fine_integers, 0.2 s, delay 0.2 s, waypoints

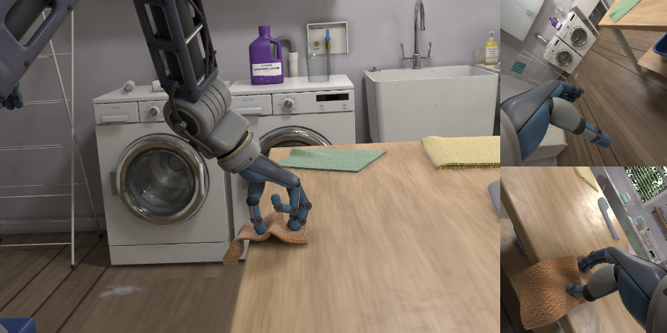R 639 -433 19, -1 0 -100, 34 -94 0, 34, tips 13 16 104, 20 63 105, 5 63 105, -9 34 52. L 641 -41 215, 0 0 -100, -100 0 0, 81, tips 13 10 103, 18 -89 104, 3 -89 105, -11 -90 102. Camera -290 -481 318, 97 9 -22, 7 -100 -6
63922,-43303,1890,30913,5443,-110,3419,1331,1578,10425,1980,6254,10520,536,6261,10463,-853,3406,5234,64085,-4068,21541,22206,-22207,-33,8060,1260,1028,10332,1775,-8899,10427,336,-8948,10526,-1057,-9013,10209

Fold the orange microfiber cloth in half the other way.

63941,-43510,1686,31003,5010,-25,5764,1215,10,10584,1977,7588,10680,535,7758,10620,-853,3371,5443,64122,-4084,21513,22208,-22213,-20,8060,1260,1028,10332,1775,-8899,10427,336,-8948,10526,-1057,-9013,10209
